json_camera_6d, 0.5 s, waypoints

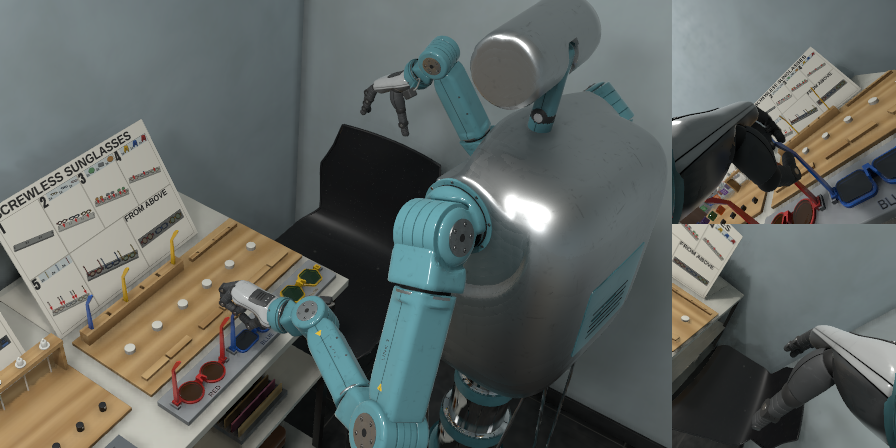R 109 -232 1752, -7 76 65, -72 -48 49, 96, tips 15 -12 123, 21 106 124, 4 106 125. L -200 174 1524, -50 45 74, 70 71 5, 10, tips 18 -29 106, 18 -64 108, 7 -43 70. Base. Camera 1264, 7 -76 -65
{"right": {"position": [0.109, -0.232, 1.752], "rotation": [-0.688, 0.438, -0.579, -0.723, -0.485, 0.492], "gripper": 0.096, "thumb": [0.015, -0.012, 0.123], "index": [0.021, 0.106, 0.124], "middle": [0.004, 0.106, 0.125]}, "left": {"position": [-0.200, 0.174, 1.524], "rotation": [0.500, -0.548, 0.670, 0.704, 0.708, 0.053], "gripper": 0.010, "thumb": [0.018, -0.029, 0.106], "index": [0.018, -0.064, 0.108], "middle": [0.007, -0.043, 0.070]}, "base": [0.000, 0.000, 0.000]}

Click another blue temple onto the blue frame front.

{"right": {"position": [0.109, -0.232, 1.752], "rotation": [-0.688, 0.438, -0.579, -0.723, -0.484, 0.492], "gripper": 0.096, "thumb": [0.015, -0.012, 0.123], "index": [0.021, 0.106, 0.124], "middle": [0.004, 0.106, 0.125]}, "left": {"position": [-0.184, 0.149, 1.491], "rotation": [0.500, -0.553, 0.666, 0.710, 0.703, 0.050], "gripper": 0.010, "thumb": [0.018, -0.029, 0.106], "index": [0.018, -0.064, 0.108], "middle": [0.006, -0.044, 0.074]}, "base": [0.000, 0.000, 0.000]}
